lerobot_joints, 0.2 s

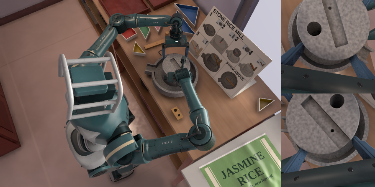R joints 115 24 -109 103 -75 52 15, 462 20 905, 21 39 -90, 88 -48 -1, 110. L joints 95 33 -86 71 -63 92 -78, 523 133 907, -20 -39 -90, -88 47 0, 110. Torso joints 256. Base. Camera 42 -441 2027, 17 39 -91, 87 -48 -4
{"right_j1.pos": 115.1, "right_j2.pos": 24.0, "right_j3.pos": -108.7, "right_j4.pos": 103.2, "right_j5.pos": -75.2, "right_j6.pos": 52.1, "right_j7.pos": 14.8, "right_grip.pos": 100, "left_j1.pos": 94.5, "left_j2.pos": 33.2, "left_j3.pos": -85.7, "left_j4.pos": 71.1, "left_j5.pos": -63.1, "left_j6.pos": 92.3, "left_j7.pos": -77.8, "left_grip.pos": 100, "t1.pos": 255.8, "forward.pos": 0.0, "left.pos": 0.0, "turn_left.pos": 0.0}

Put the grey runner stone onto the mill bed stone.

{"right_j1.pos": 116.6, "right_j2.pos": 26.6, "right_j3.pos": -109.2, "right_j4.pos": 106.3, "right_j5.pos": -76.0, "right_j6.pos": 50.9, "right_j7.pos": 16.2, "right_grip.pos": 100, "left_j1.pos": 94.4, "left_j2.pos": 32.9, "left_j3.pos": -85.0, "left_j4.pos": 68.7, "left_j5.pos": -61.5, "left_j6.pos": 94.3, "left_j7.pos": -80.0, "left_grip.pos": 100, "t1.pos": 254.9, "forward.pos": 0.2, "left.pos": -0.2, "turn_left.pos": 0.0}
